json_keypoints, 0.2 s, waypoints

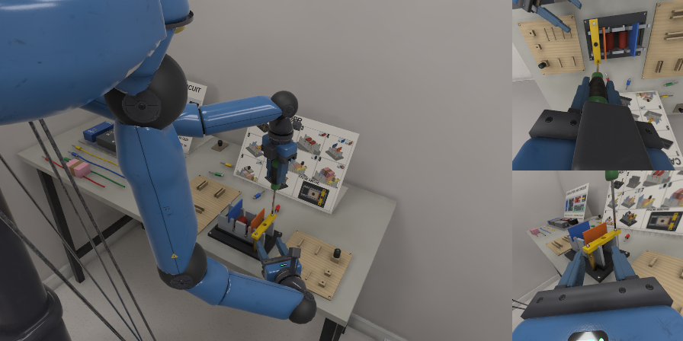R 410 -280 89, 67 74 -9, 74 -67 0, 50. L 530 -225 242, 0 0 -100, 29 96 0, 30. Base. Camera -264 -581 855, 73 39 -57, 50 -86 5
{"right": {"points": [329.4, -368.7, 98.7, 384.0, -256.8, 88.6, 435.5, -303.6, 88.5]}, "left": {"points": [530.0, -224.8, 361.8, 537.4, -200.5, 241.9, 522.8, -248.5, 241.8]}, "base": [0.0, 0.0, 0.000]}

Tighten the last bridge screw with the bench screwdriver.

{"right": {"points": [329.6, -368.6, 98.7, 384.2, -256.8, 88.6, 435.7, -303.5, 88.5]}, "left": {"points": [530.1, -225.9, 362.5, 527.7, -205.5, 242.5, 532.4, -245.8, 242.4]}, "base": [0.1, -0.1, 0.000]}
